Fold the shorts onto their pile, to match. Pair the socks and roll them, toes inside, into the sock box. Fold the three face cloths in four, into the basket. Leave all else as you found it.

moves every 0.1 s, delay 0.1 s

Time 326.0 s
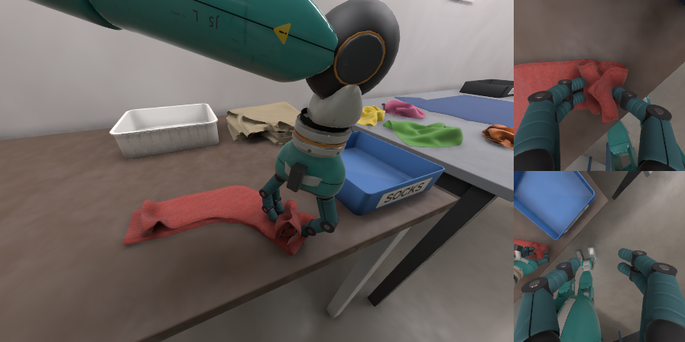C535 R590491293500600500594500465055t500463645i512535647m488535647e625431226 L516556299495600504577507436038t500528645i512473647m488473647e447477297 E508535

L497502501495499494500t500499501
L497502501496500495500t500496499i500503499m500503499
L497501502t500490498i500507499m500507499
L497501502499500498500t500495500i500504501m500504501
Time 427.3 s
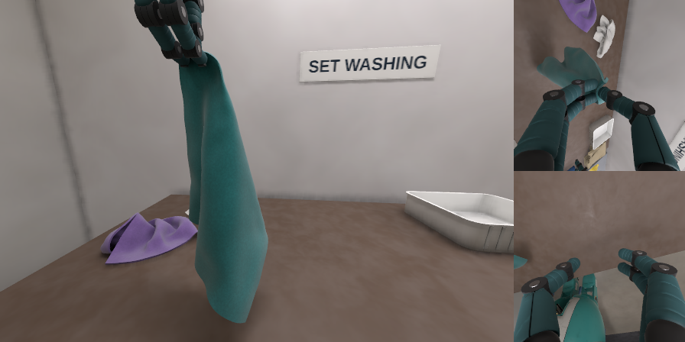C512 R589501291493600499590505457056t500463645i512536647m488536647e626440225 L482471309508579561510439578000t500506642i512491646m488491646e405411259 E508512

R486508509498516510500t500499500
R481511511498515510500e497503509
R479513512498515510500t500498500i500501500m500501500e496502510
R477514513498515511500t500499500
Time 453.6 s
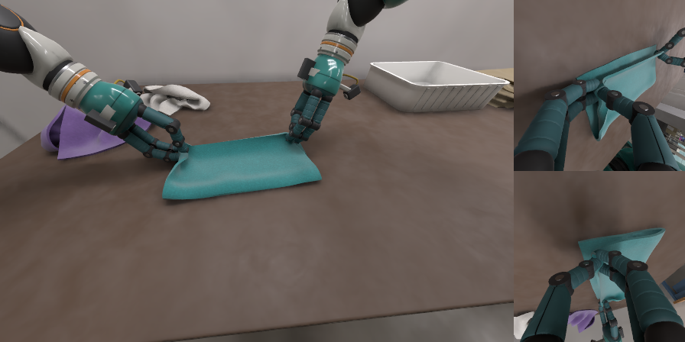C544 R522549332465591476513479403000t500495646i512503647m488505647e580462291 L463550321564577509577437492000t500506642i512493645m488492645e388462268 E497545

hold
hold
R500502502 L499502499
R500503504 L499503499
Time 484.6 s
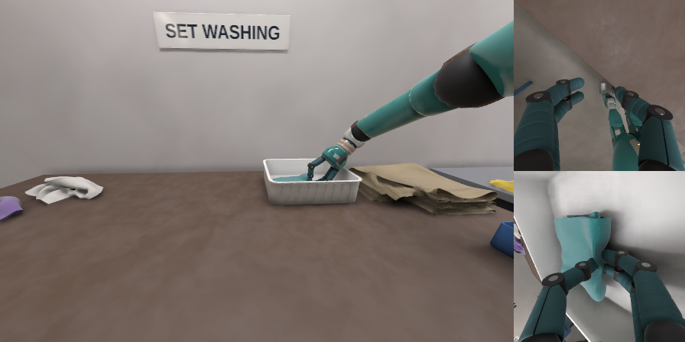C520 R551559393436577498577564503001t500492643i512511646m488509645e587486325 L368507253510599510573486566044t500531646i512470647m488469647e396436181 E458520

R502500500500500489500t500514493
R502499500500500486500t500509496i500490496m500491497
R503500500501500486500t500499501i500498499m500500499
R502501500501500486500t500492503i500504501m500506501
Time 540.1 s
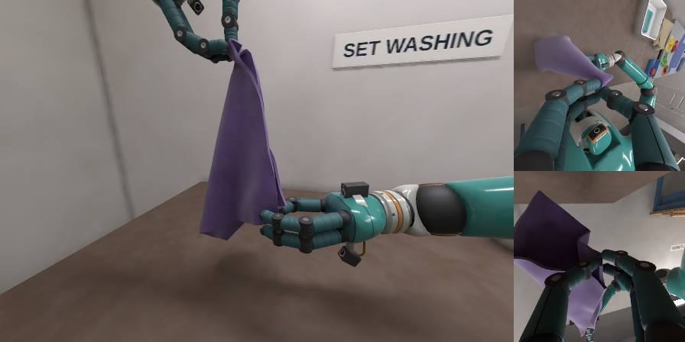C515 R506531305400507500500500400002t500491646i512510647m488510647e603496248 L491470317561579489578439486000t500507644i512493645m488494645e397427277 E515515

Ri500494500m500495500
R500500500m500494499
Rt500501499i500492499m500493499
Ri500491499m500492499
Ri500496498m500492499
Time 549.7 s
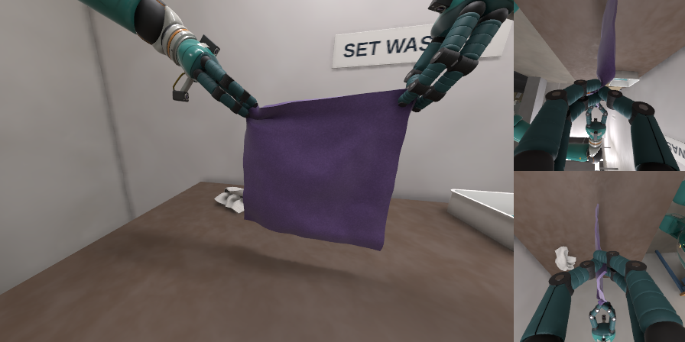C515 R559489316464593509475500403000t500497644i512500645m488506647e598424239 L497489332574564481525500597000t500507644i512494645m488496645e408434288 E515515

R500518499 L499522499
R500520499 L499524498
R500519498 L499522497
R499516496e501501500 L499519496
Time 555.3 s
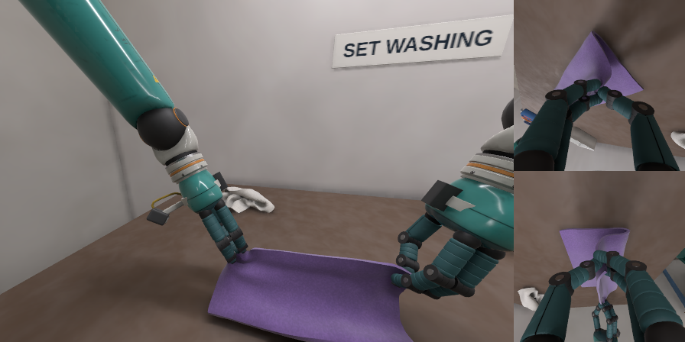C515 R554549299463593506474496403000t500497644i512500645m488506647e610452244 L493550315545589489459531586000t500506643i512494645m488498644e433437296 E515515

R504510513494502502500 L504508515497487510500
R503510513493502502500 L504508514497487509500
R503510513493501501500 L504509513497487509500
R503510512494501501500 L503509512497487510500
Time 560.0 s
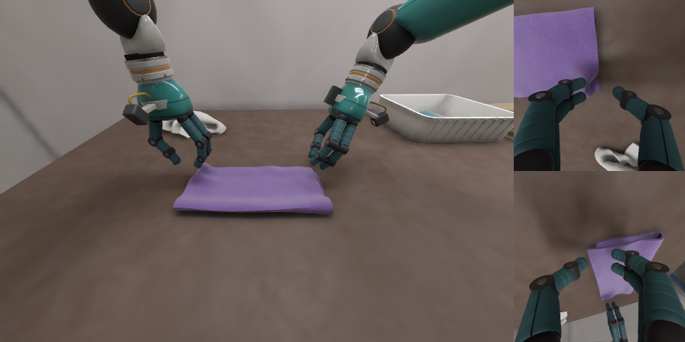C537 R535548331462591483496480402037t500472646i512526646m488526647e590460283 L466545327510599500402510517039t500529645i512473647m488472647e428434285 E500538

R495483496508489496500t500498500i500502500m500502500 L492480499501510500500t500501500i500498500m500499500e479492492
R493478495510487495500 L490476499502512499500m500499500e476491490
R494481493509487495500t500498500i500502500m500502500 L490479497501512500500t500502500i500498500m500498500e476495491
R494478495510486495500t500499500 L491477498502512500500e476495490
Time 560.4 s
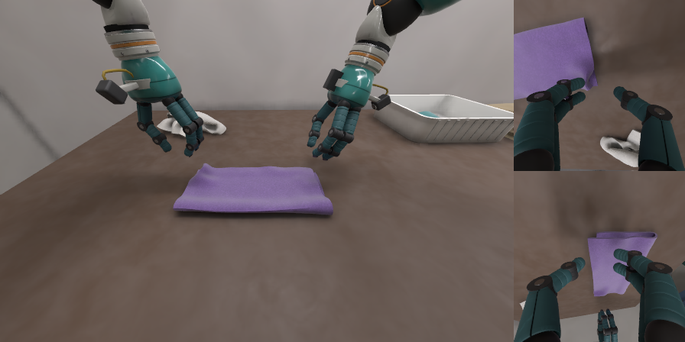C537 R534541330470595488511490401041t500470646i512529647m488529647e590451282 L462537326511599500405510531042t500530645i512471647m488471647e418431281 E500538

R494480495509487495500i500501500 L491479498501512500500m500499500e478497490
R496488496506492497500 L494488498500507500500e487499494
L498495500
hold
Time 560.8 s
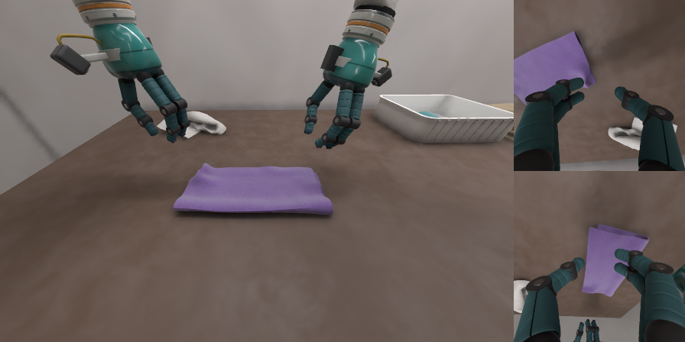C537 R532534328477597495525501403043t500469646i512530647m488530647e590444281 L459529326511599501410509543044t500531645i512470647m488470647e412430278 E500538

L500500501500500500500
R500499500500499500500m500499500 L499499501501502500500
R499500499501493498500 L497497504501508501500
R500501498502487496500t500501500 L495494507501515502500
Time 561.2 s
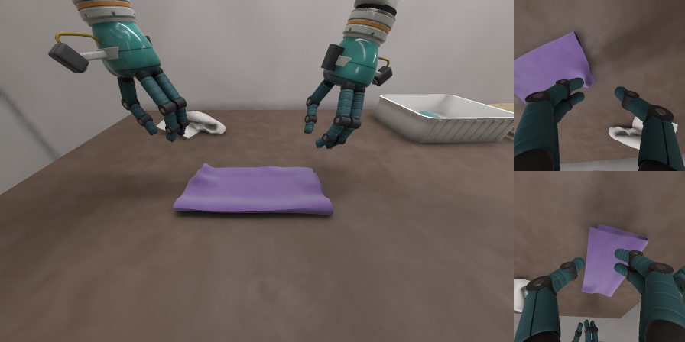C537 R532534328477597494527500404043t500469646i512530647m488530647e589444281 L459529326510599501411509545044t500531645i512470647m488470647e412430278 E500538

R500503497503484496500i500499500 L493493509502518503500
R501503495504484496500i500499500 L493492510502519503500
R501504493504484496500t500504499i500497499m500497499e495494501 L493492510502519503500
R501505492503484495500t500502500i500498500m500498500 L494492509502519503500
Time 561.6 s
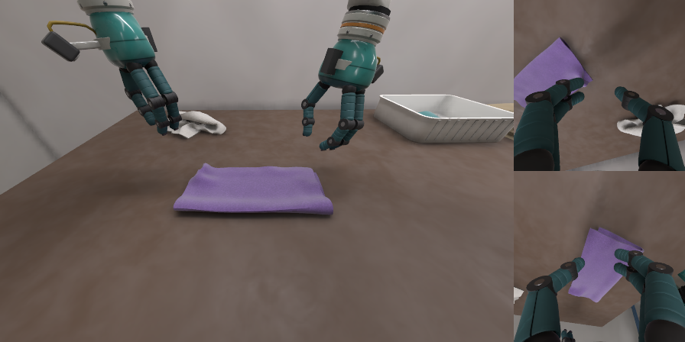C537 R532535326485599494548502412042t500470646i512529647m488529647e587443281 L456526330506600501426504568044t500531645i512470647m488470647e411431278 E500538

R501506491503484495500t500504499i500498499m500497499 L493492509502519503500
R502506491503484496500t500500501i500499500m500499500 L493492510502519503500
R502506491503484496500t500503500i500498500m500498500 L494493510502519502500
R501507491504484495500t500500501i500501501m500501501 L494493509502519503500
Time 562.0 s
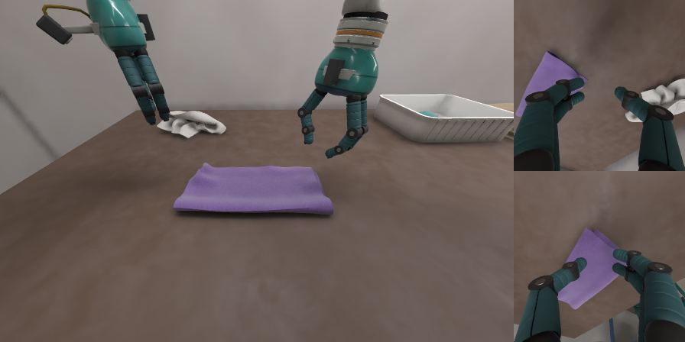C537 R533537323493600496568502427037t500473645i512527646m488527646e586442282 L453522334503600503449499586044t500531645i512470647m488470647e411431279 E500538

R500506492504484496500t500504499i500498500m500498500 L493492509502518503500
R501506493503484496500t500500499i500501500m500501500 L493492509502518503500
R501508494502485499500t500499500i500498500m500499500 L493493509502519503500
R500508494502486502500t500499500i500501500 L494492509502519502500
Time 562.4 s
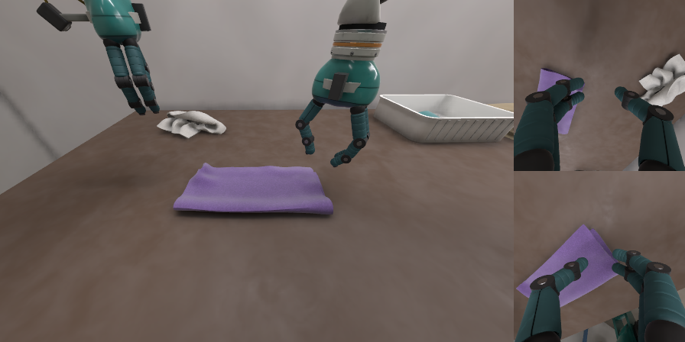C537 R534540319500600500584500445034t500475645i512527646m488526646e585441282 L450519338500600506474494597044t500531645i512470647m488470647e410432279 E500538

R500509495501486504500t500503500i500498500m500497500 L494492509502519502500
R500510495501486504500t500501500i500498500m500498500 L493492510502519503500
R500511495501486504500t500504499i500497499m500497499 L493492510502519503500
R500511495502485504500t500500501i500498500m500499500 L493493509502518503500
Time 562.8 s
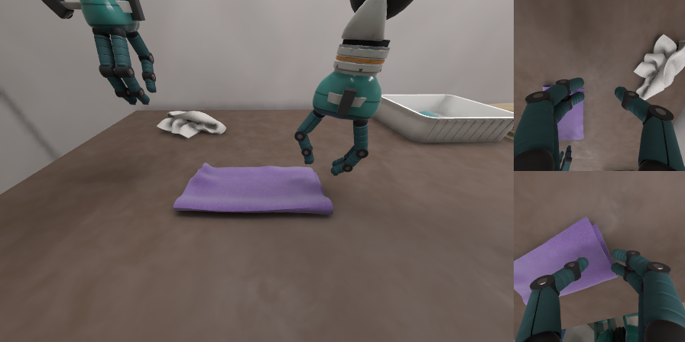C537 R533544317494600501593506464032t500476645i512525646m488524646e588445281 L447515343498600509504491600044t500531645i512470647m488470647e409432278 E500538

R499509496502486504500t500502500m500498500 L493493509502518503500
R499508497501486504500t500499501i500499501m500499501 L494492509502519503500
R499506498501486503500t500503499i500499500m500498500 L493492509502519502500e499498498
R500505498501487503500t500499500i500499500m500500501 L493492509502519502500
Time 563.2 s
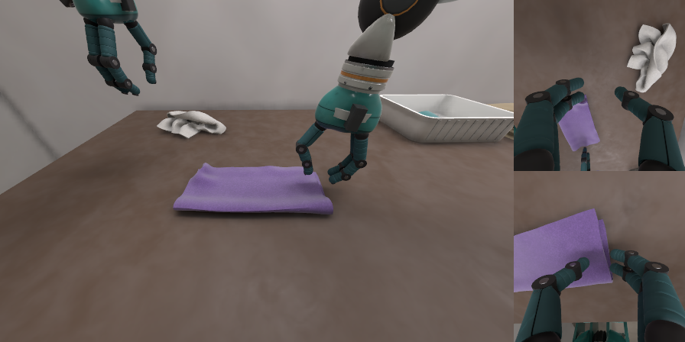C537 R533548316488599501598512486029t500477645i512524646m488523647e591448281 L444512346497599513531489594044t500531645i512470647m488470647e408432278 E500538

R500502499501492502500m500501500 L493492509503519503500
R501502499500497501500m500501500 L493494509502519503500
L493492510502519503500
L493492509502519503500
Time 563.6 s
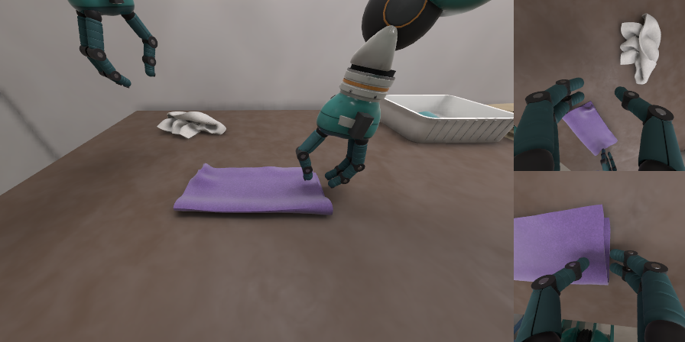C537 R533550315486599501599514496030t500476645i512523646m488523647e593450280 L441509351497599517557488581044t500531645i512470647m488470647e407433277 E500538

L493492509502518502500
L493492509502517502500
L496496505501511502500
hold
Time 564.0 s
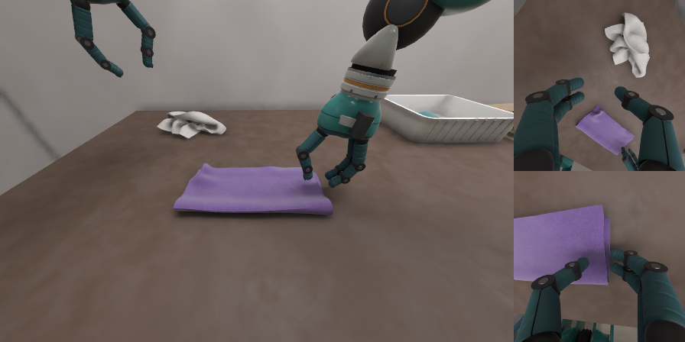C537 R533550315486599501599514496030t500476645i512523646m488523647e593450280 L438506354498598520576488563044t500531645i512470647m488470647e406434277 E500538

hold
hold
hold
R500504500
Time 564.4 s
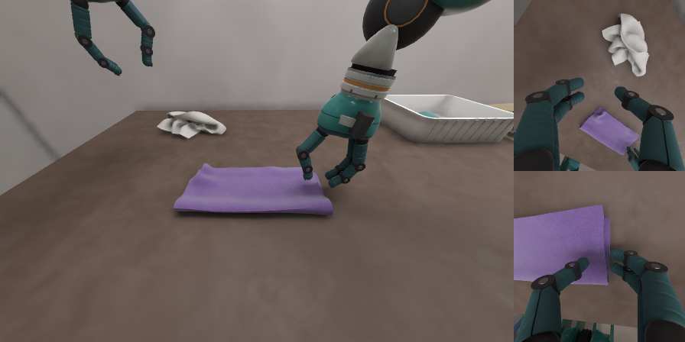C537 R533550315486599501599514496030t500476645i512523646m488523647e593450280 L438506354498598520577489562044t500531645i512470647m488470647e406434277 E500538

R500509499
R501512498e497504503
R501512498
R501512498
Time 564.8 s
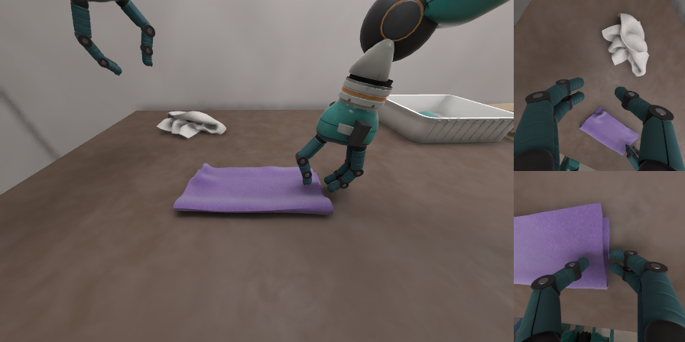C537 R533554315486599500599514496030t500476645i512523646m488523647e592451281 L438505354498598520577489562044t500531645i512470647m488470647e406434277 E500538

R501510499
R501507499
Rt500502500i500498500m500498500
R499503499t500504499m500498500
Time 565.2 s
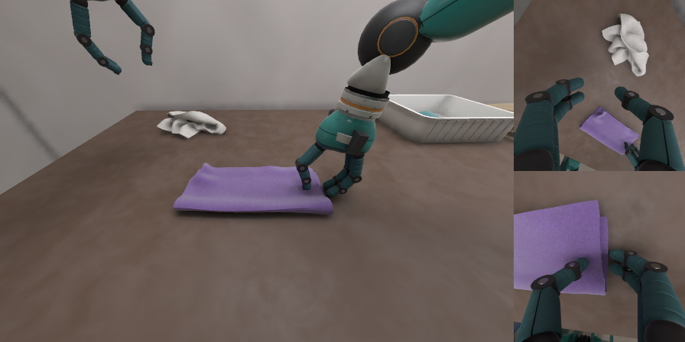C537 R534556315486599501599514496029t500476645i512522646m488522646e591453282 L438505354498598521577488562044t500531645i512470647m488470647e406434277 E500538

R498503499t500509498i500495499m500494499
R497503499t500514496i500491498m500490498
R497503499t500515495i500489497m500489497
R498502500t500512495i500490497m500490497
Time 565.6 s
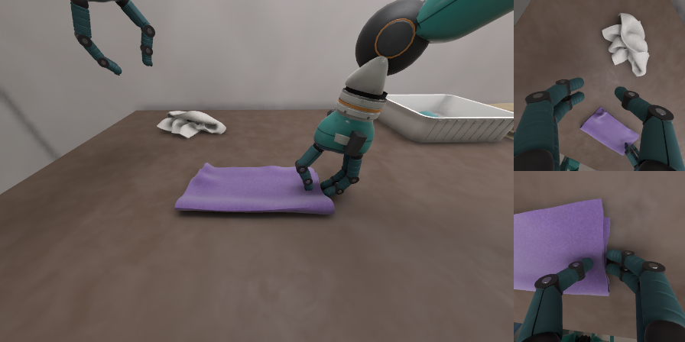C537 R533556314486599501599514496011t500487643i512516645m488515645e591453282 L438505354498598520577489562044t500531645i512470647m488470647e406434277 E500538

R498501500t500510497i500491498m500492498
R498500500m500494499
R498500500i500495499m500494498
R498501500t500507498i500494499m500493498
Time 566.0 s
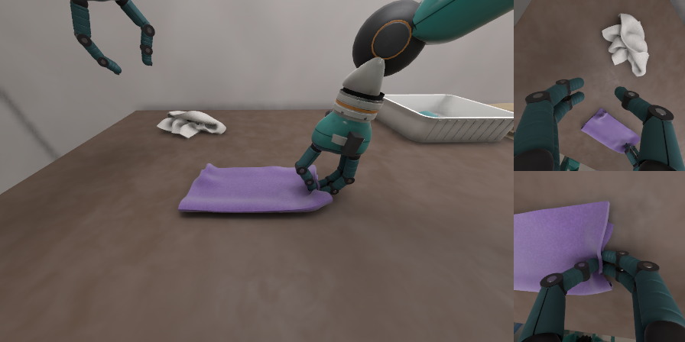C537 R532556314486599501599514496001t500492642i512510644m488510644e590453282 L438505354498598520577488562044t500531645i512470647m488470647e406433277 E500538

R497501500i500494498m500493498
R497501500t500507497i500493498m500493498
R497501500t500507497m500492498
Ri500493498
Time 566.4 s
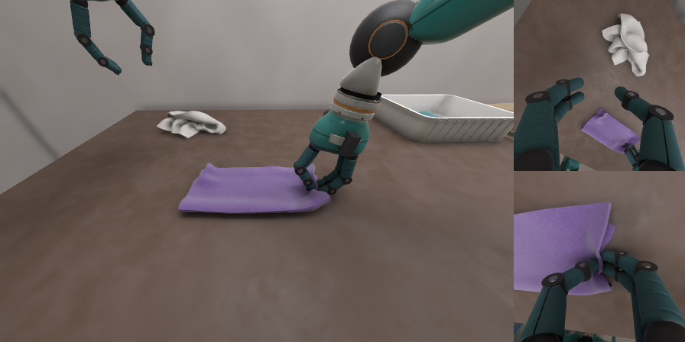C537 R531556314486599501599514496000t500493642i512509644m488510644e589453282 L438505354498598520577488562044t500531645i512470647m488470647e406433277 E500538

Rt500508497
Ri500493498m500492497
hold
Ri500492498
Rt500509496i500492497m500491497
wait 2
R498495500500500499500i500492497
R496490500500500497500
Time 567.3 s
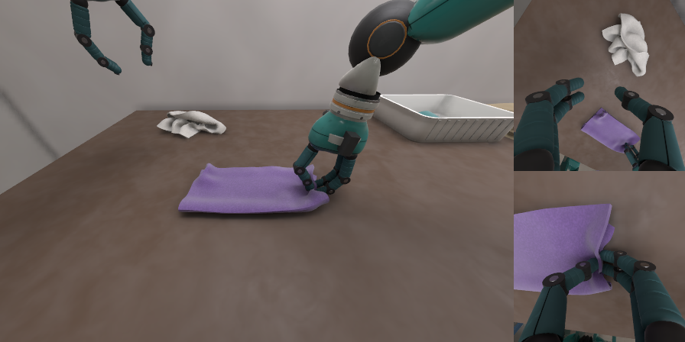C537 R531556314486599501599514496000t500493642i512509645m488509645e589453282 L438505354498598520577489562044t500531645i512470647m488470647e406434277 E500538

R495486500500500496500m500491496
R496486500500500496500t500510496
R496486500500500496500
R496486500499500496500i500492497
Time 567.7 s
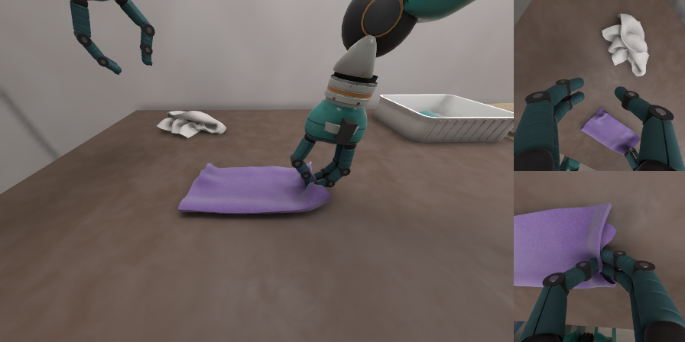C537 R529550314492600501600508496000t500493643i512508645m488509645e586448283 L438505354498598521577488562044t500531645i512470647m488470647e406433277 E500538

R496486500499500496500m500490496
R496486500500500496500
R496486500500500496500
R496487500500500497500
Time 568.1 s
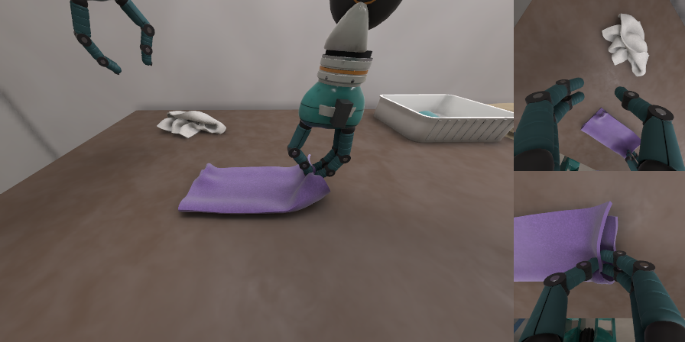C537 R527544314498600500600502495000t500494643i512508645m488509646e583444283 L438505354498598520577488562044t500531645i512470647m488470647e406433277 E500538

R498492500500500498500
Ri500491497
hold
hold
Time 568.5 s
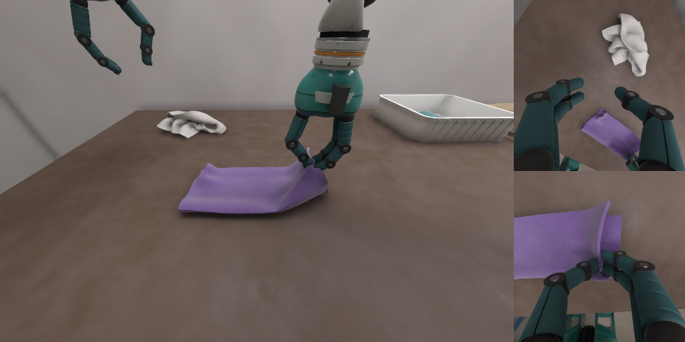C537 R527541314500600500600500495000t500493643i512507645m488509646e582443283 L438505354498598520577488562044t500531645i512470647m488470647e406433277 E500538

Rt500510495
Rm500489496
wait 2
Rt500511495i500491496
Rm500489495
R502503498
R505508496
R508513494e503503499
R509516494e503504500
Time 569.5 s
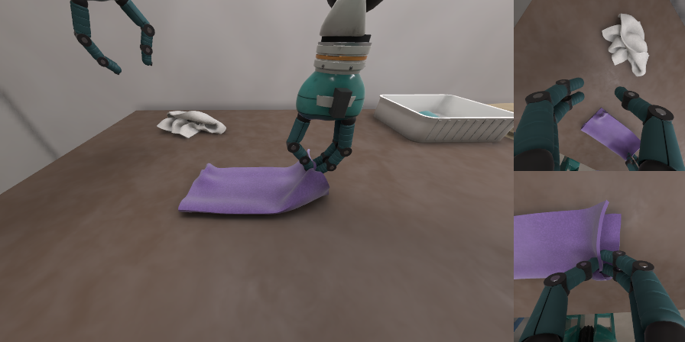C537 R528544313500600500600500495000t500493643i512507645m488509646e583444283 L438505354498598520577488562044t500531645i512470647m488470647e406433277 E500538

R507516495e502507500
R506517496e502510502
R504514499e500508501
R503516498e499509502
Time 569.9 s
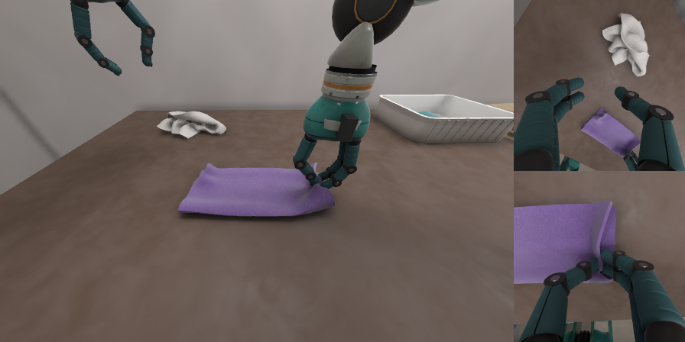C537 R531551311500600500600500495000t500493643i512507645m488509646e583447284 L438505355498598521577488562044t500531645i512470647m488470647e406434277 E500538

R502511500
R501509499
R501504500t500509496i500493497m500491496
R502501500t500502499i500498499m500497498
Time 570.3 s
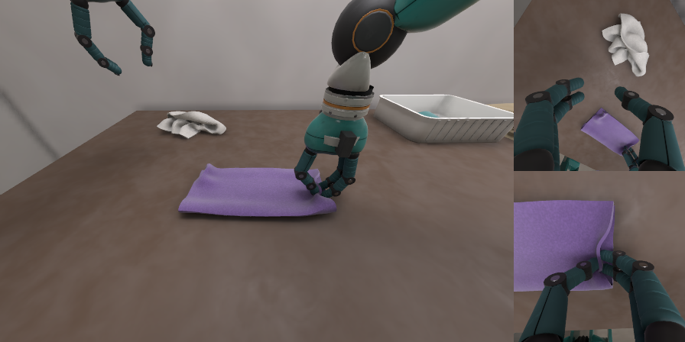C537 R532555311500600500600500495000t500493643i512508645m488509646e583449284 L438506354498598520577489562044t500531645i512470647m488470647e406434277 E500538

R504500500t500492502i500507501m500505500
R505500500t500493502i500504501m500503500
R505500500t500485502i500513501m500512501
R505500500t500491502i500504501m500504501
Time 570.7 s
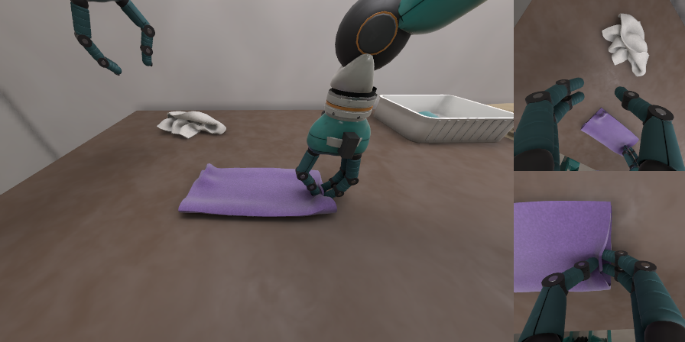C537 R533555311500600500600500495007t500488645i512512646m488512646e584449283 L438505354498598520577488562044t500531645i512470647m488470647e406434277 E500538

R504499500t500484501i500510500m500510500
R503499500t500491501i500502500m500502500
R501497500t500484500i500509500m500509500
R499496500t500492500i500503500m500503500
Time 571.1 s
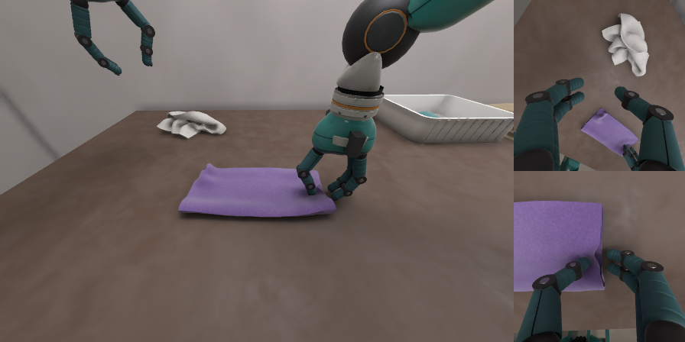C537 R535555311500600500600500495029t500474646i512520647m488520647e586449283 L438505354498598520577488562044t500531645i512470647m488470647e406434277 E500538

R498493500t500488499i500509500m500509500
R497492500t500500499i500505500m500505500
R496492500t500500499i500508500m500508500
R495494500t500502500
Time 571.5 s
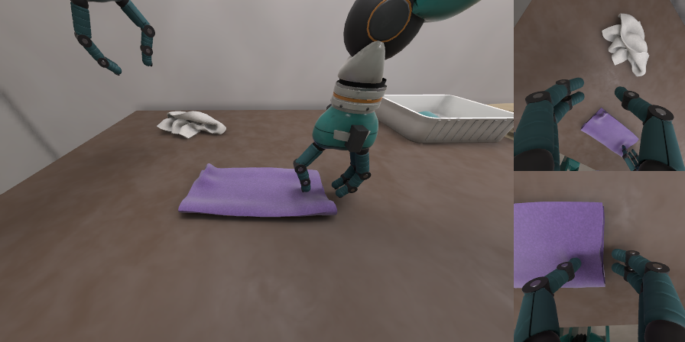C537 R534552311500600500600500495046t500465645i512528647m488528647e585447283 L438505354498598520577488562044t500531645i512470647m488470647e406434277 E500538

R491497501i500505500m500505500
R487499503t500499501
R485500504t500498501i500503500m500503500
R486501503t500498500
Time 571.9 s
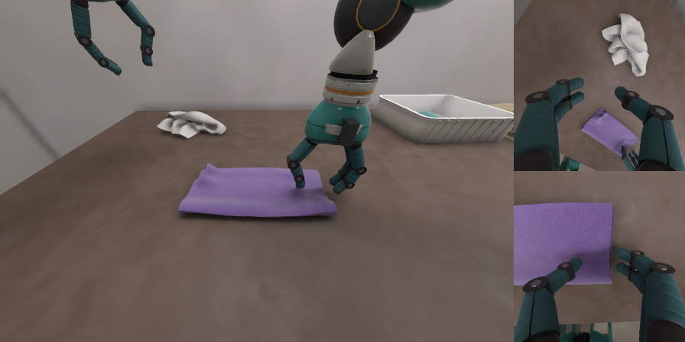C537 R530551312500600500600500495050t500465645i512533647m488533647e582447284 L438505354498598520577489562044t500531645i512470647m488470647e406434277 E500538

R491501502i500502500
R496500501
hold
hold
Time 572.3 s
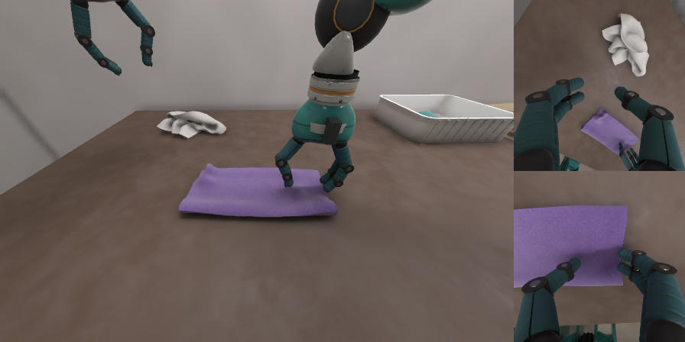C537 R526551313500600500600500495053t500464645i512535647m488534647e580448285 L438505354498598520577489562044t500531645i512470647m488470647e406434277 E500538

R499504500
R497507500m500501500
R495509500
R495508501
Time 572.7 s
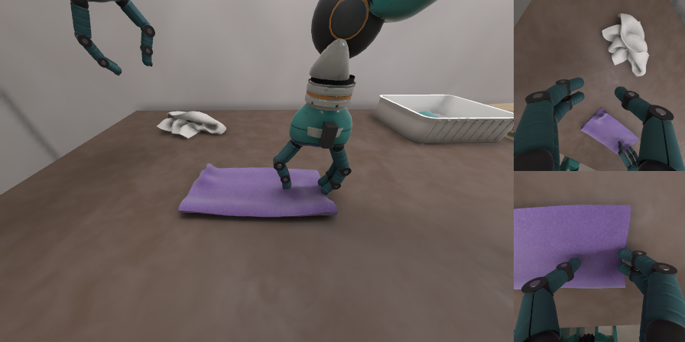C537 R525553313500600500600500495054t500464645i512535647m488535647e578450285 L438505354498598520577489562044t500531645i512470647m488470647e406434277 E500538

R495508500
R496507500
R497505500
hold
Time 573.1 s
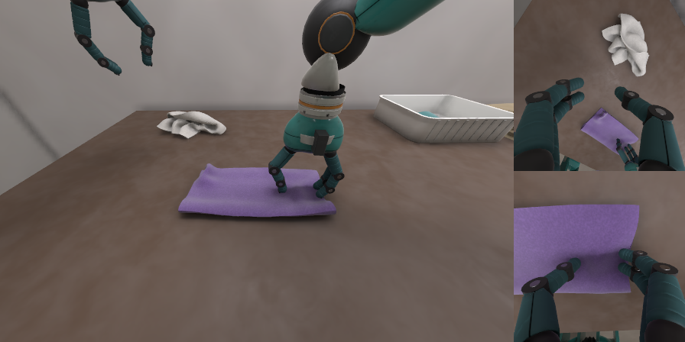C537 R523555313501600500600500495055t500464645i512536647m488536647e576452286 L438505354498598521577488562044t500531645i512470647m488470647e406434277 E500538

hold
Rt500502500i500497500m500497500
Rt500505500i500496500m500496500
Rt500510499i500492499m500492499
R500503500t500514497i500489498m500489498
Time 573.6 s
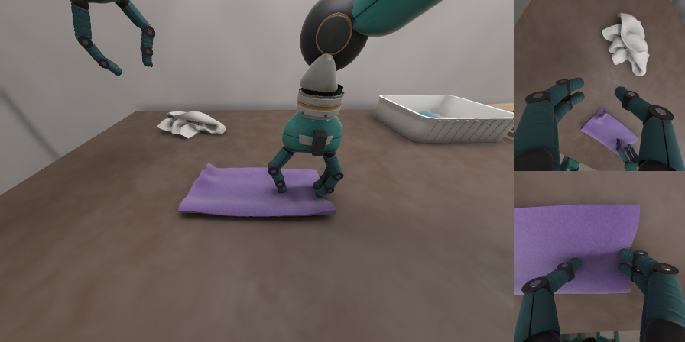C537 R523555313501600500600499495051t500466645i512535646m488535646e576452286 L438506354498598520577489562044t500531645i512470647m488470647e406434277 E500538

Rt500513497i500489498m500489498
Rt500510498i500490499m500491499
Rt500505500m500494500
Rt500501501i500497501
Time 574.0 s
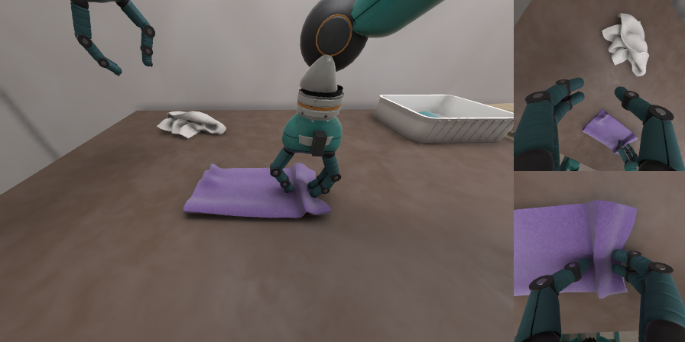C537 R523556313500600500600500495026t500480643i512524644m488524645e576452286 L438505354498598520577489562044t500531645i512470647m488470647e406434277 E500538

Rt500500501i500498501m500498501
Rt500499501i500499501
Rt500501501i500498501
Rt500505499i500495500m500495500
Rt500508498i500493499m500493499
Rt500509497i500492498m500492498
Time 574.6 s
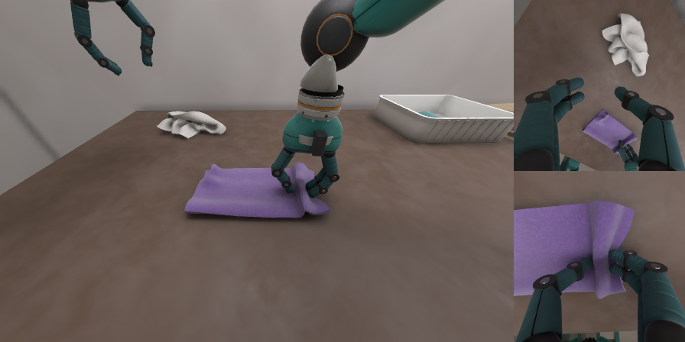C537 R523555313500600500600500495021t500482644i512520645m488520645e576452286 L438505354498598520577488562044t500531645i512470647m488470647e406434277 E500538

Rt500508497i500492498m500493498
Rt500507498m500494499
Ri500494499
Ri500494499m500495499
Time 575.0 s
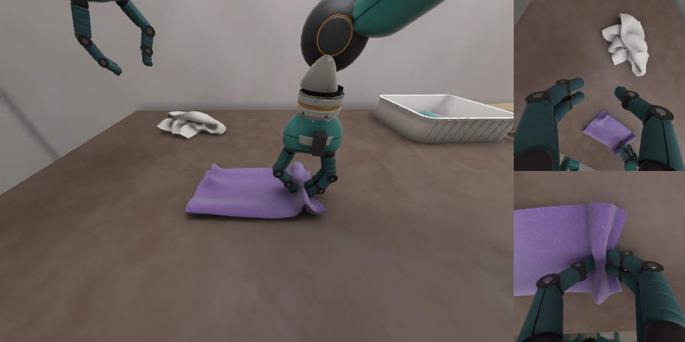C537 R523556313500600500600500495011t500487643i512516645m488515645e576452286 L438505354498598521577488562044t500531645i512470647m488470647e406434277 E500538

Rt500506498m500494499
Rt500507498i500493499
hold
Ri500493498
Rt500508498i500492498m500493499
Rt500508497m500493498
hold
Rt500509497i500492498m500493498
